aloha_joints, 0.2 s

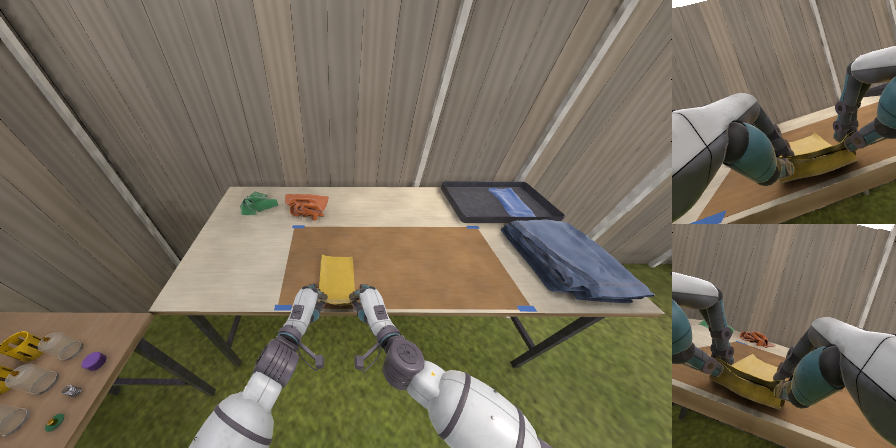R joints 4 39 -43 120 -48 -36 92, 511 -66 855, 59 34 -73, 78 0 63, 0, tips 21 47 154, 31 64 155, 6 63 155. L joints -10 15 -20 119 -18 -20 42, 513 48 854, 59 -34 -73, -78 -1 -63, 0, tips 21 -45 154, 30 -63 155, 6 -64 154. Torso joints 563. Base. Head 0 42. Camera 119 0 1550, 74 0 -67, 0 -100 0
[-0.181, 0.267, -0.352, 2.082, -0.320, -0.356, 0.736, 0.00, 0.021, -0.045, 0.154, 0.030, -0.063, 0.155, 0.006, -0.064, 0.154, 0.062, 0.675, -0.749, 2.092, -0.843, -0.625, 1.606, 0.00, 0.021, 0.047, 0.154, 0.031, 0.064, 0.155, 0.006, 0.063, 0.155, 0.563, 0.000, 0.000, 0.000, -0.001, 0.732]

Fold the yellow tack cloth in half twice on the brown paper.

[-0.104, 0.329, -0.395, 2.116, -0.220, -0.518, 0.740, 0.00, 0.023, -0.062, 0.149, 0.029, -0.052, 0.151, 0.006, -0.061, 0.153, 0.155, 0.717, -0.796, 2.125, -0.618, -0.705, 1.503, 0.00, 0.023, 0.063, 0.149, 0.029, 0.051, 0.151, 0.006, 0.058, 0.153, 0.563, 0.000, 0.000, 0.000, -0.001, 0.731]
